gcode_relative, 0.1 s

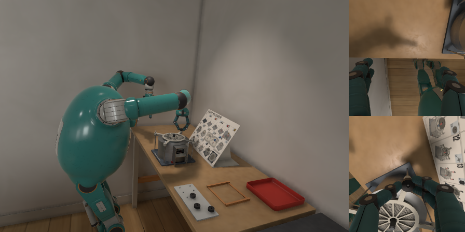R 518 53 162, 1 0 -100, 91 -42 1, 18, tips 0 -17 145, 12 17 146, -12 18 147. L 339 256 217, 0 0 -100, -5 -100 0, 126, tips 0 75 146, 12 -74 147, -12 -74 147. Base. Camera -112 -1209 615, 40 88 -25, 92 -39 8

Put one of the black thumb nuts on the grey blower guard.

T1 G91 G1 X0.0 Y0.0 Z0.0 A0.0 B0.0 C0.0 S23.1
T1 M100 (thumb) 0.0 -1.7 0.3
T1 M100 (index) 0.0 2.4 0.1
T1 M100 (middle) 0.0 2.4 0.1
T2 G91 G1 X0.0 Y0.0 Z0.0 A0.0 B0.0 C0.0 S125.8
